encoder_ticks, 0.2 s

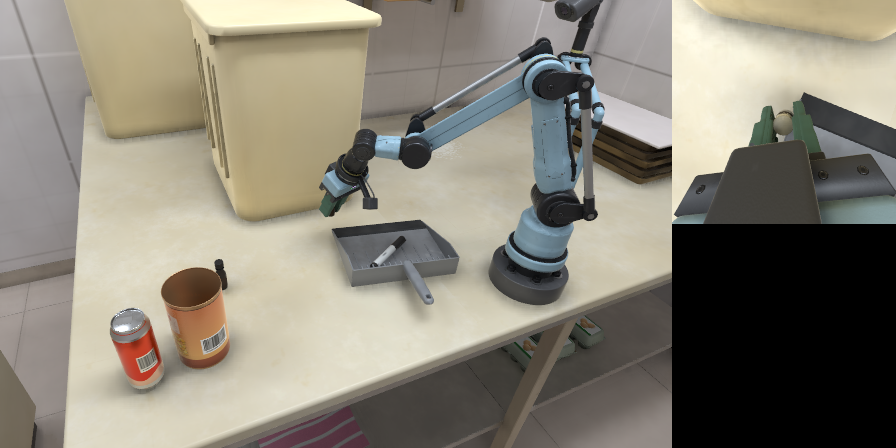R joints -11 21 129 -15 70 38, 459 38 92, 39 -18 -90, -41 -91 0, 22. Camera 148 846 664, 28 -76 -58, -93 -37 4
1918,2287,3517,1873,2842,2486,22

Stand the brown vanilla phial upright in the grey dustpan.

1906,2202,3568,1875,2841,2481,19
